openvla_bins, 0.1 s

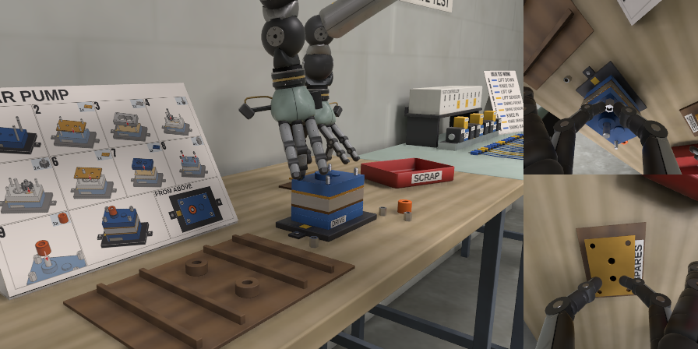R 137 -40 1197, 0 98 21, 74 14 -65, 24, tips 0 -22 145, 23 103 129, 0 20 147, -23 102 129. L 70 -15 869, 14 97 22, -9 -20 97, 9, tips 0 12 145, 23 -103 128, 0 -14 145, -23 -104 128. Base. Camera 287, -1 -98 -21

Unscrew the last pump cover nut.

128 128 128 128 128 128 49 128 128 128 128 128 128 128 128 128 128 128 128 128 128 128 121 87 119 0 128 128 128 128 128 128 128 128 128 128 128 128 128 128 128
